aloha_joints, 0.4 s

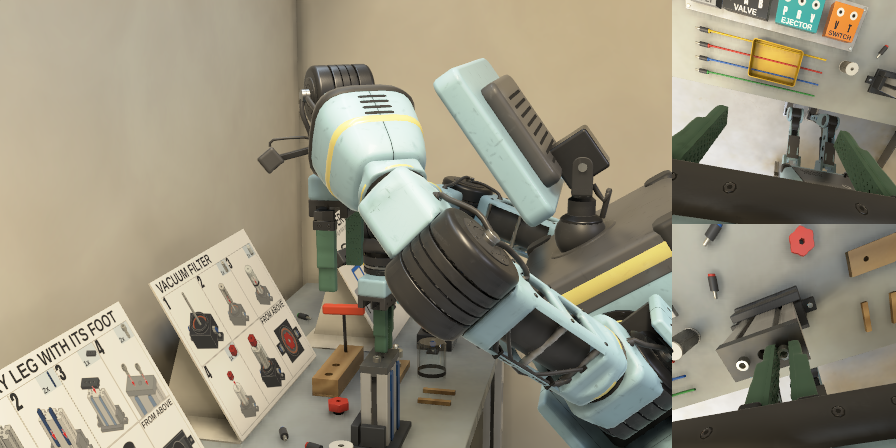R joints 136 33 -88 112 -76 95 -93, 447 -114 159, 1 0 -100, -13 -99 0, 11. L joints 170 48 -94 97 128 -115 57, 410 264 385, 0 -1 -100, 0 -100 1, 110. Torso joints 330. Base. Camera 110 1341 679, 27 -94 -21, -96 -27 -2
[2.964, 0.830, -1.640, 1.690, 2.236, -2.016, 0.997, 1.00, 2.374, 0.580, -1.529, 1.957, -1.323, 1.653, -1.621, 0.10, 0.330, 0.000, 0.000, 0.000]

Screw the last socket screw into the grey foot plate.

[2.961, 0.831, -1.642, 1.693, 2.234, -2.012, 0.998, 1.00, 2.435, 0.583, -1.610, 1.961, -1.299, 1.591, -0.699, 0.00, 0.332, 0.000, 0.000, 0.000]
